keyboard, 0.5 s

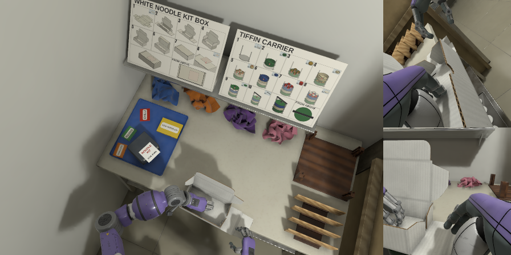R 188 1475 87, -41 80 44, 46 -24 86, 56, tips 15 11 125, 21 82 126, 4 82 125, -12 83 122. L 28 1518 238, 10 97 21, -94 2 34, 96, tips 12 10 123, 19 -100 126, 4 -104 126, -13 -104 122. Base. Camera 2332, 0 92 39, 100 1 0

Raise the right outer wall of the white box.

R> a20 f24 s21 i4 e6 l15 z34 thumb 0 -19 0 index 0 19 0 middle 0 20 0 ring 0 18 1 L> x1
